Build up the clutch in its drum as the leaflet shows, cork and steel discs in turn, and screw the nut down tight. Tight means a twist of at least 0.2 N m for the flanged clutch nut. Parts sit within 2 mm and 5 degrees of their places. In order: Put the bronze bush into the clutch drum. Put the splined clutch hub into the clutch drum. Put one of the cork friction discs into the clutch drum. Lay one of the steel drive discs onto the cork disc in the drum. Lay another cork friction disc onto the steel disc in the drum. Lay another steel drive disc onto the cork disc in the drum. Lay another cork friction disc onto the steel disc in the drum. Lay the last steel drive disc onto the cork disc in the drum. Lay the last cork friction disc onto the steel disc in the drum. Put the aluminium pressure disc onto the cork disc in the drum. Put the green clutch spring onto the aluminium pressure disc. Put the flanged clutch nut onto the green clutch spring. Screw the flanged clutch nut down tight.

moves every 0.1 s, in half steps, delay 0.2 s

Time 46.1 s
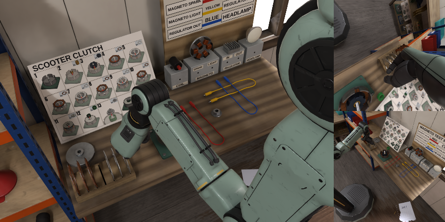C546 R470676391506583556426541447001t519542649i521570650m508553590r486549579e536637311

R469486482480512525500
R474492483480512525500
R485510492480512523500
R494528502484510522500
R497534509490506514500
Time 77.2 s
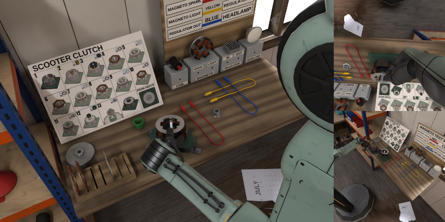C546 R493690411512519597480597483000t520549648i523563650m508554576r486552568e546637299

hold
R500506500499506502500
R498512501497512505500
R499510502497512503500
R499508502497508503500
R498504501499504502500
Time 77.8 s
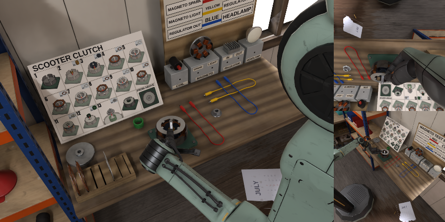C546 R493691411516521597477596483000t520549648i523563650m508554576r486552568e545637300

R500502500
R500500500500502500500
R500502500
hold
hold
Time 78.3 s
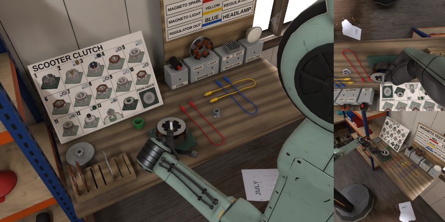C546 R493693411520522595475595483000t520549648i523563650m508554576r486552568e543637301

hold
R498502499499500498500
R497506497497500497500
R498508499t505515494i502486494
R496510501499500498500
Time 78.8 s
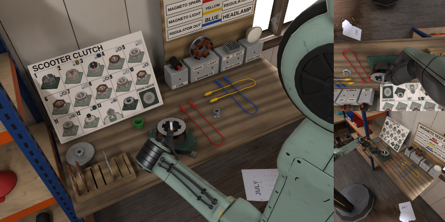C546 R493693411520523595476596483000t520548648i523563650m508554576r486552568e543637302

R495512504
R495514504
R494516502i501490496
R494514502
R496512499
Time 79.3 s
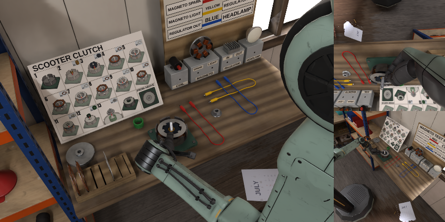C546 R493696411521523595477596482000t520547648i523562650m508554576r486552568e542637303

R496510499
R496508499
Rt500514495i502488495
hold
hold
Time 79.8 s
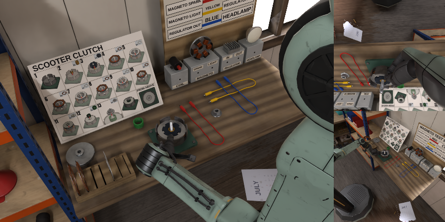C546 R493698411521523595478596482000t521548648i523560649m508554576r486552568e542637303

R496504499497500490500t501508498i501494498
R494504502494498481500t501501500i500499500
R494504500493496477500t501501500i500501500
R496504499493496477500t501501499
R496502495496498487500t501502499i500502500
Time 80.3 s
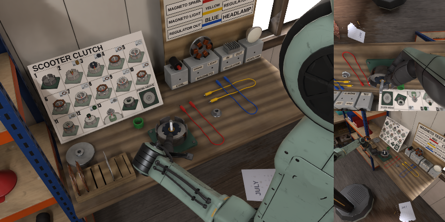C546 R493698411521523595487597479000t519545649i523561650m508554576r486552568e539637306

R495502489t501502499i500503500
R495500485t501501499i499505500
R497500482i499506500
R497500482t501501499
R495498483t500501499i499504501
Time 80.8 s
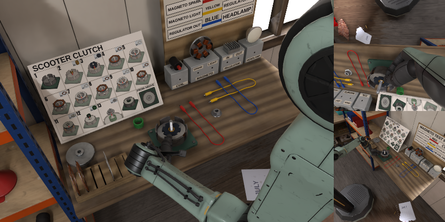C546 R492698409522524595495597477000t520543649i523562649m508554576r486552568e538637306

R495480489497502503500i499501501
R494460494493504511500t498500500i499504501m500498514r500496512
R491454497489508518500t499501500i500501500m500498513
R487456498484510524500t499499501i500502501m500499509r500498509
R485458498482510524500m500500503r500500503
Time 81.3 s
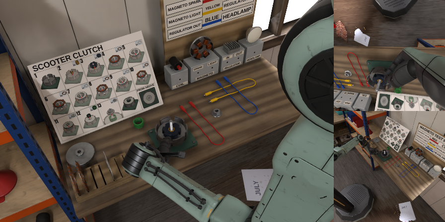C546 R491694405522527594491596474000t521544648i522567650m508553579r487551570e540637305

R487462498484510524500m500500501
R491472499489506518500
R496482499495504510500
R498492501497504505500
R498498499
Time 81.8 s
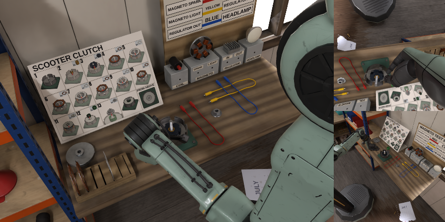C546 R487684404522546586468587462000t520543649i522569651m508552589r487548580e539637306

hold
hold
R502502499
hold
hold
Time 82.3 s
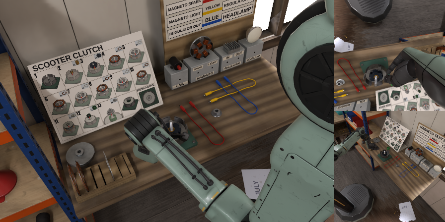C546 R487683404522547586467586462000t520543649i522569651m508552589r487548580e539637306

hold
R479492487494502508500t500498500i500501500
R456484474487506519500
R441484466484510524500
R434486462482512529500
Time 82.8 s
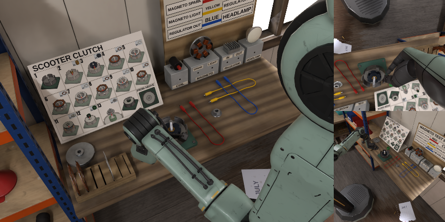C546 R482682400521552583460582459000t520542649i522570651m508552589r487548580e538637307

R429484461480510531500
R431484460480510529500
R433484460478510530500
R434484462478510532500
R431486460480512531500
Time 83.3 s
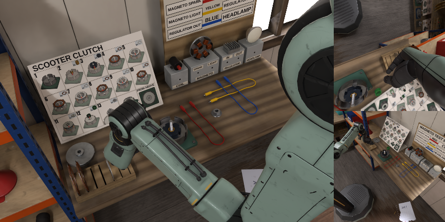C546 R465679390513569571438562452001t520541649i522570651m508552589r487548580e535637309

R430486457480512531500
R430486457480510531500
R429486459478510532500
R429484459478510532500
R433484460480510531500
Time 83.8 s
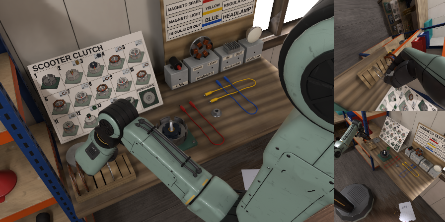C546 R443675376496584554418528451001t520541649i522570651m508552589r487548580e533636311

R443500470480510529500
R456520480481508527500
R476530497489506518500
R490532507
R496520507499500504500
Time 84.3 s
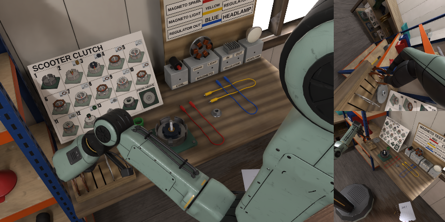C546 R429678368481589541410501456001t520541649i522570651m508552589r487548580e533636310

R499508504
R501504504
hold
hold
hold
